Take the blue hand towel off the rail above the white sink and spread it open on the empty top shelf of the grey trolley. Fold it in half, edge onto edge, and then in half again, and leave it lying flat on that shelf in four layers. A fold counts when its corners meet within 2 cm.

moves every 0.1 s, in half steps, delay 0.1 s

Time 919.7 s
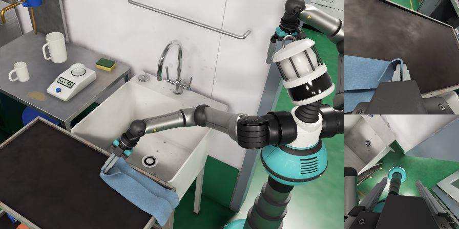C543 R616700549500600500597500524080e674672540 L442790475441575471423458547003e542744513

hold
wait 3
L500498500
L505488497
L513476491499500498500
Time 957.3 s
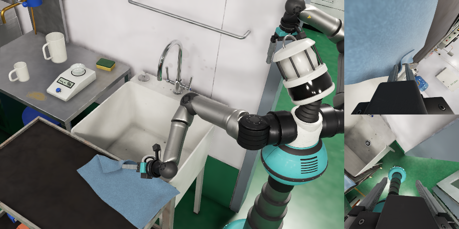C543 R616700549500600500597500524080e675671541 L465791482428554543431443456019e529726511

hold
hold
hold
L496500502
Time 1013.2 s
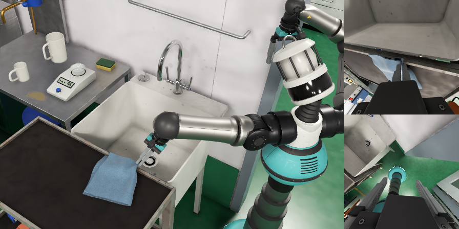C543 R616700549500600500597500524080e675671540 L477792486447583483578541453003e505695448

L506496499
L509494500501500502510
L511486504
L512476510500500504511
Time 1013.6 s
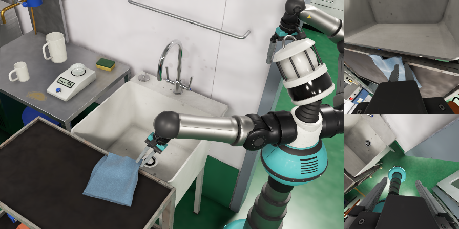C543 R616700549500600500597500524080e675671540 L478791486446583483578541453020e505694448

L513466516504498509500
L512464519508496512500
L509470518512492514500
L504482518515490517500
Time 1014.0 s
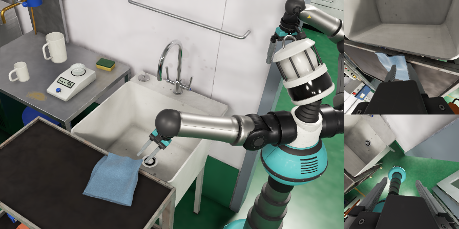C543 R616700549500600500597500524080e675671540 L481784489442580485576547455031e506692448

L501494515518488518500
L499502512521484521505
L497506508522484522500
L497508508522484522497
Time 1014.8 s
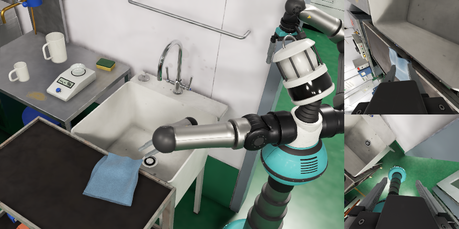C543 R616700549500600500597500524080e675671540 L481784494422562493562578492032e504711446

L496506506522484522500
L499508507522484522500
L499506507522484522504
L499506507525486523500
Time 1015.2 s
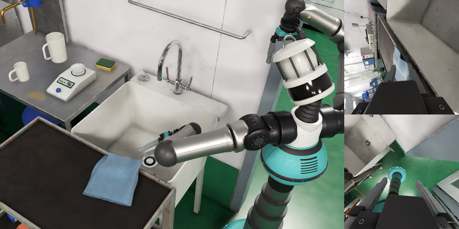C543 R616700549500600500597500524080e675671540 L480785496413549492548587513032e506727445

L498508505522486522500
L497512508517484521497e529570508
L498518510507484519500e554600500
L498522505496482515500e563602505
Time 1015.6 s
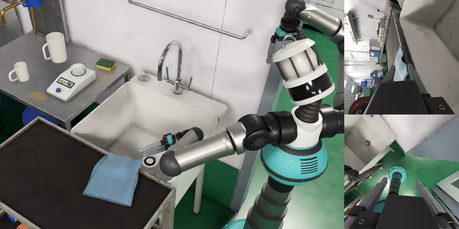C543 R616700548500600500597500524080e675671540 L480787498407536489531589533036e511741446

L497526499490482512500e557580516
L497526504486486507500e546558524
L497520504487492504500e531538522
L499514503490494503500e519522515
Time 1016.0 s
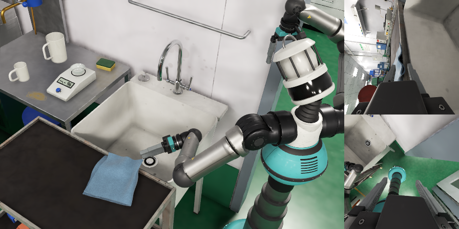C543 R616700549500600500597500524080e675671540 L479792498407526475518594530033e523760449

hold
L500502500498500501500
hold
hold
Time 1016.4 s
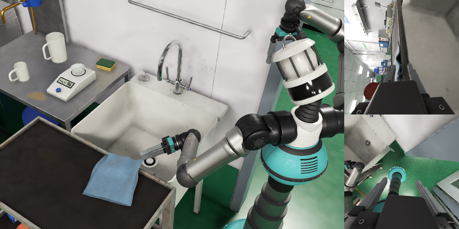C543 R616700549500600500597500524080e675671540 L479794499407524471516595526033e526763451

L505502497500500500505e510508497
L512502492498498501507e519518493
L517504485495498503500e527524491
L518504482493496504503e530524487
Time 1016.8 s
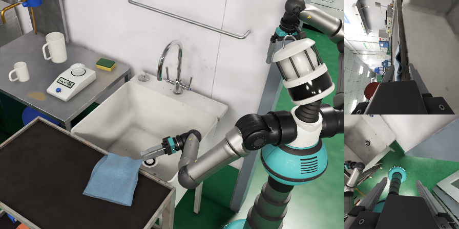C543 R616700549500600500597500524080e675671540 L480794498407523470516595526040e528765451

L513504480493496504500e525516487
L504502480494498501500e516508487
L488502481496498500500e511504486
L477500485e511506486
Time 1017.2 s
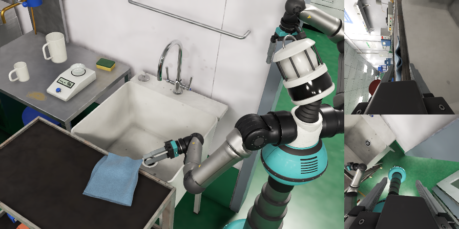C543 R616700549500600500597500524080e675671540 L483795494408520467513597521043e533768448

L470500486e511506486
L470500488e510504488
L470500490e506502490
L475498490e505502493
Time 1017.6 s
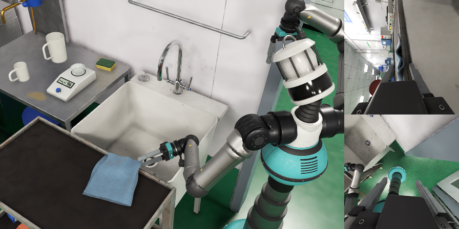C543 R616700549500600500597500524080e675671540 L477795491408519466513597520043e535769445

L483498493e506502495
L489500496e507504496
L495500498e510506497
Le511508499
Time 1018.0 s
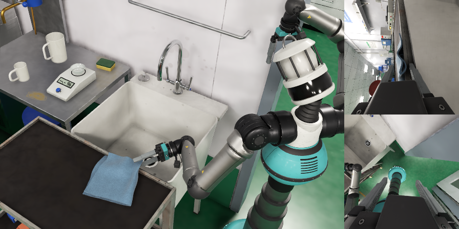C543 R616700548500600500597500524080e675671540 L473795489408519466513597520043e537770444

L500496500
Le512506501
L500496500
hold
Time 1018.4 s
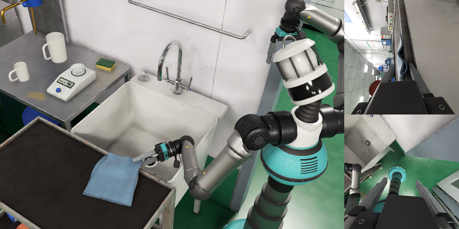C543 R615700549500600500597500524080e675671540 L472794489408519466513597520043e539771444

hold
L500500500501500502460
L500500500501500502460
L500500500500500500460
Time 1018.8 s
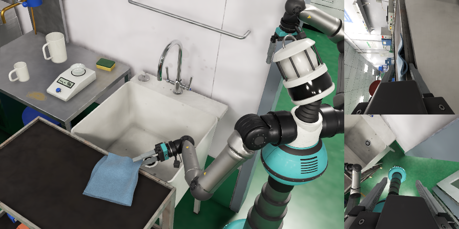C543 R616700549500600500597500524080e675671540 L472794489408519467512597521038e539771444

L500498500500500500466
hold
hold
hold
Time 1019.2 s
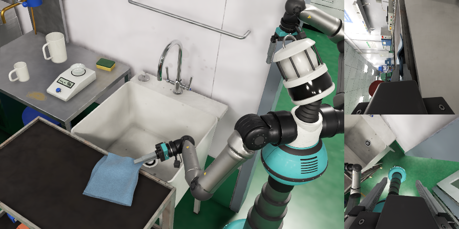C543 R616700549500600500597500524080e675671540 L473794489408519467513597521006e539771444

hold
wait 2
L496494497502500499500
L496486496505502497500
L496478491511502495500
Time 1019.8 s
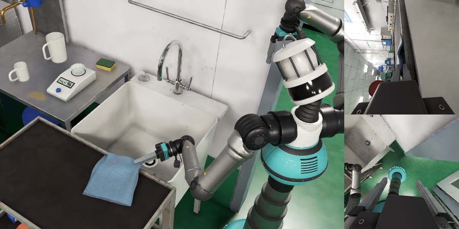C543 R616700549500600500597500524080e675671540 L472793489408520467513597521005e539771443

L496470488516502492500
L496460488520504490500
L501456488521504489500
L508454489521504489500
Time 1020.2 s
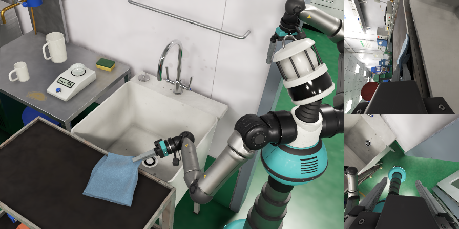C543 R616700549500600500597500524080e675671540 L471787487408528472519593532005e538769437

L513458491520504490500
L521470492515504495500
L526484494508504498500
L530502496502504504500
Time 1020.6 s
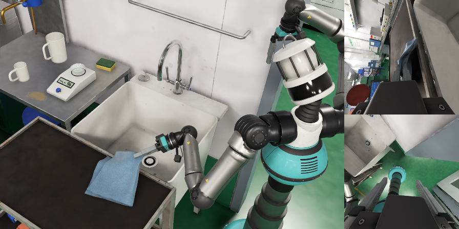C543 R616700549500600500597500524080e675671540 L474778485410538480527586544005e539767431

L529518499495504507500e525510487
L523530497488504508500e535518494
L519538497485502510500
L512540496485500510500
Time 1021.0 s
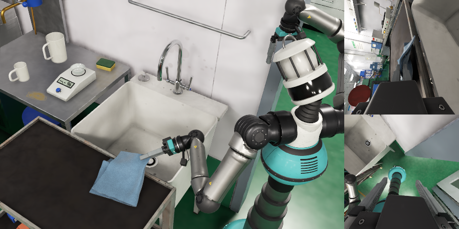C543 R616700549500600500597500524080e675671540 L480781484408534481524588540005e544769429

L505540497483500511500
L503538496485500510500
L504532498486500507500
L504522498489500505500
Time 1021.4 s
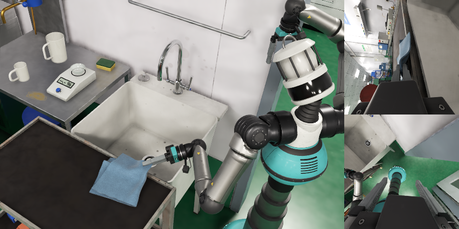C543 R616700549500600500597500524080e675671540 L482790483405524478517594529005e547771430

L502514499
L500508500498500501500
hold
hold
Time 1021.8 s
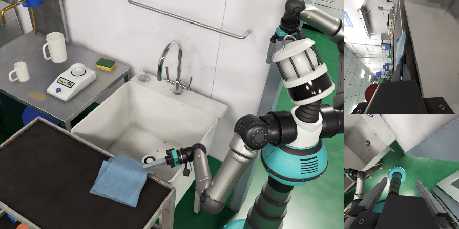C543 R616700549500600500597500524080e675671540 L483793483405520477514596524005e548772431

hold
hold
L499500498500500500514
hold
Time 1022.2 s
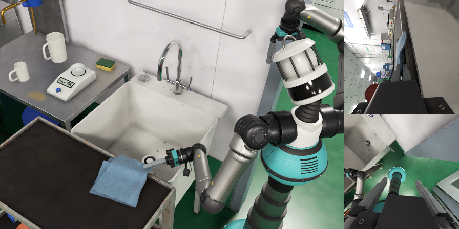C543 R616700549500600500597500524080e675671540 L483793483405520477515596524005e548772431

L502502499
L503502501
L506502504500500500513
L514504511
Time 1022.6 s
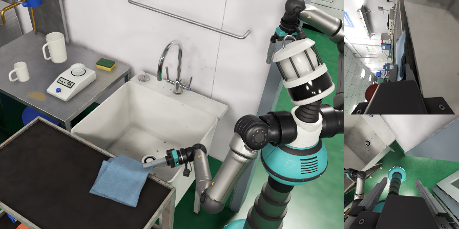C543 R616700549500600500597500524080e675671540 L483793483405520477514596524023e548772431

L520502517500500500509e521514514
L527500522e535522521
L529500528e538524528
L521498537500498500500e525520537
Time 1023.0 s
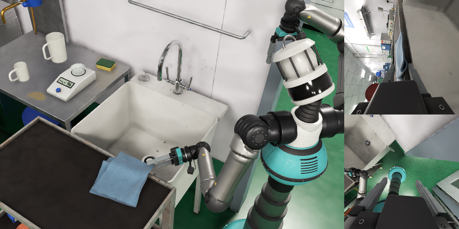C543 R616700549500600500597500524080e675671540 L488794487405520477515596524037e552775434

L507498541498498501503
L487498542497496499500
L471500541499492498500
L458502537497490499500
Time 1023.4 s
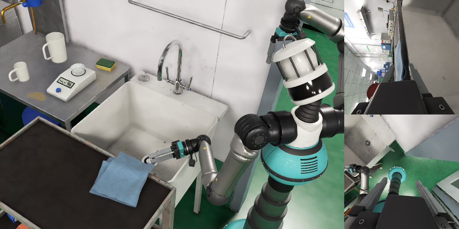C543 R616700548500600500597500524080e675671540 L488793496406520474514596523040e555778443

L449502532495490498500
L450502525496490497500
L458504519497492499500
L470504515497496499500
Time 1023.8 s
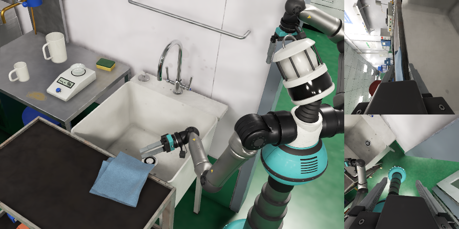C543 R615700549500600500597500524080e675671540 L477794503408520466513597521040e550778457

L480502510500496500500
L491500504500498500500
hold
hold
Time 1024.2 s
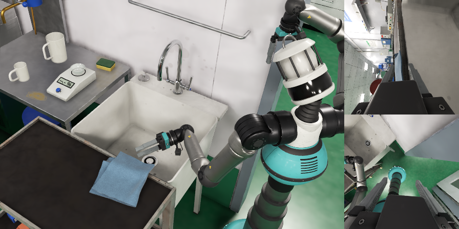C543 R616700549500600500597500524080e675671540 L474795504409520463513597521040e548777462

hold
hold
L498494501504500498500
L495484503508500494505
L491474504513498491500
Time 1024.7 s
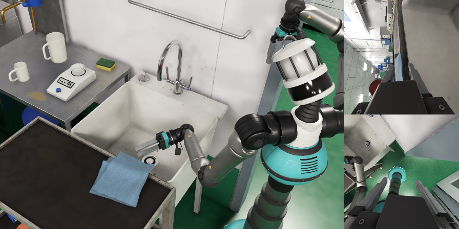C543 R616700549500600500597500524080e675671540 L474794505409521464514596523040e548777462

L490466507519496488503
L485462505523496484500
L479462499526496480500
L472472494527494478500
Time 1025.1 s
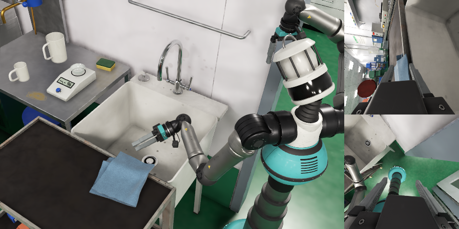C543 R616700549500600500597500524080e675671540 L471786506413537466523590537043e546776464

L468482489527494478500
L466488486527496478500
L466492481527496478500
L463494480525494479500
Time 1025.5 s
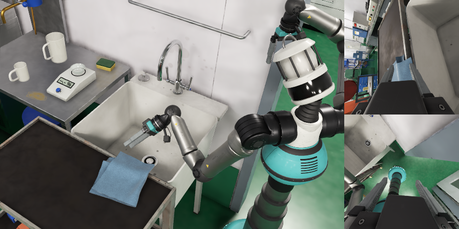C543 R616700549500600500597500524080e675671540 L463782503423558472536575556043e543774466

L463496480525494479500
L463496480527496478500
L465494479527496478500
L466494481527494478500
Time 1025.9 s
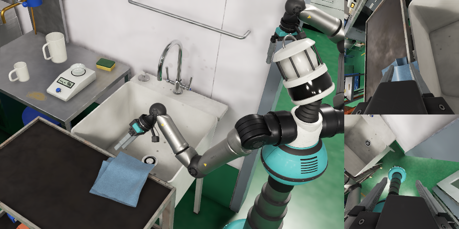C543 R616700549500600500597500524080e675671540 L455781498435574483545555570043e537771468

L467494483524494477504
L470500484524496477500
L471508483527498478500
L473518482528498479500
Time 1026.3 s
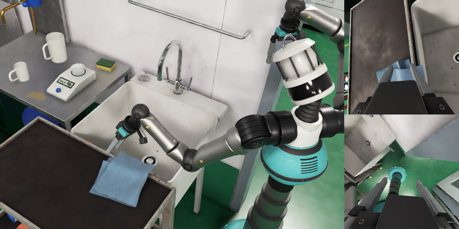C543 R616700549500600500597500524080e675671540 L448781494450587496550532581047e530765471

L479522484528498479500
L482524487525500483500
L486520489520500486500
L491516491514500488500
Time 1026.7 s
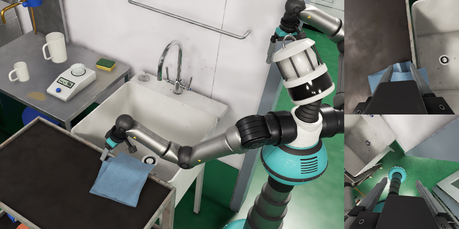C543 R616700549500600500597500524080e675671540 L443786491464592514552508585047e525760471

L493510495510498493500
hold
hold
hold
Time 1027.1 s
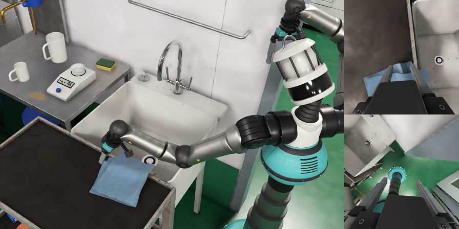C543 R616700549500600500597500524080e675671540 L442788490468593520552500586047e523758470

L501506497
L501514497
L500522500
L501528502
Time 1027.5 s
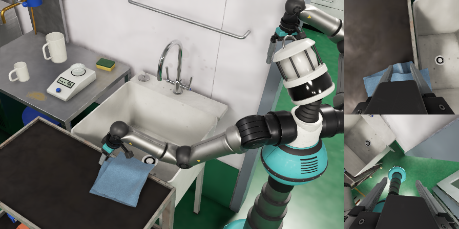C543 R616700549500600500597500524080e675671540 L442790490468593519552500586047e523759470

L500532500
L502530499
L502522499
L500514500
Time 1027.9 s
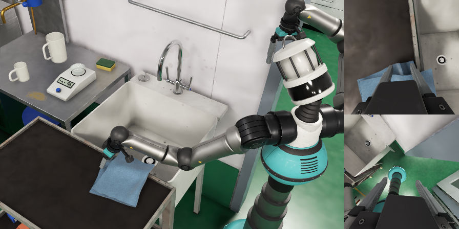C543 R616700549500600500597500524080e675671540 L442796490468593519552500586047e525761470

L500508500
hold
hold
L500500500500500500460
L500500500500500500460
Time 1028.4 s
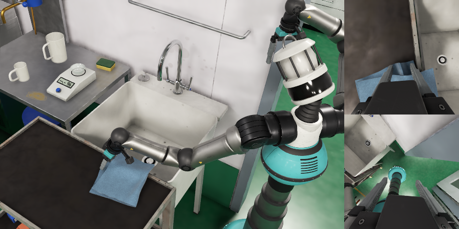C543 R616700549500600500597500524080e675671540 L442798490468593519552500586047e526761469

L500500500500500500460
L500500500500500500461
hold
hold
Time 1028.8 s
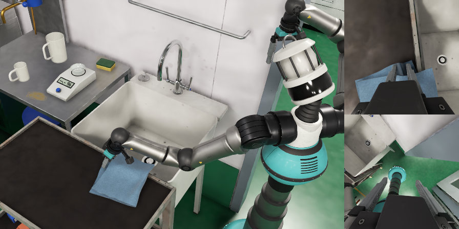C543 R616700549500600500597500524080e675671540 L442798490468593519552500586021e526761469

hold
hold
hold
hold
L500494500504500500500
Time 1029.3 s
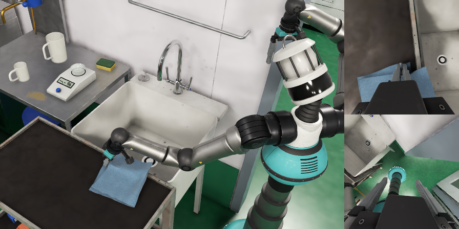C543 R616700549500600500597500524080e675671540 L443798490468593519552500586005e526761469

L499486498509500500500
L499478498513500498500
L499470498519500497500
L502466499524500495500
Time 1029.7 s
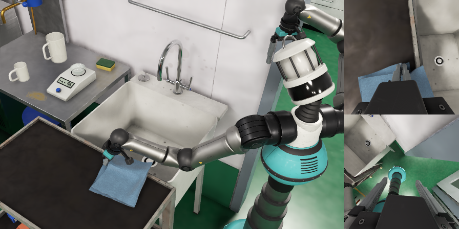C543 R616700549500600500597500524080e675671540 L442795490468592525552495585005e525761469

L502466499528498493500
L503470501529498490500
L506476504527500487500
L510480506526500485500
